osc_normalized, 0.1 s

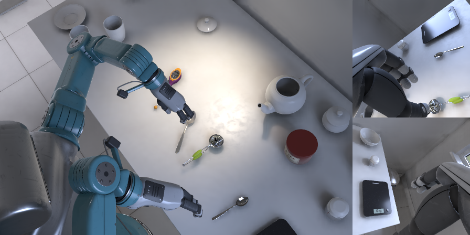R 407 40 1241, 0 0 -100, 100 0 0, 96, tips 15 -12 123, 21 106 124, 4 106 125. L 347 365 1032, 2 4 -100, -91 42 0, 38, tips 15 -20 124, 21 -73 126, 4 -73 125. Camera 543 -168 2059, -16 45 -88, 98 15 -11

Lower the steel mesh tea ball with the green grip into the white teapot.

[0.000, 0.000, 0.000, 0.000, 0.000, 0.000, -1.00, 0.000, 0.000, 0.000, 0.000, 0.000, 0.000, 0.000, 0.000, 0.000, 0.021, -0.057, -0.140, 0.021, -0.002, -0.086, 0.31, 0.000, -0.020, 0.000, 0.000, 0.000, 0.000, 0.000, 0.000, 0.000]
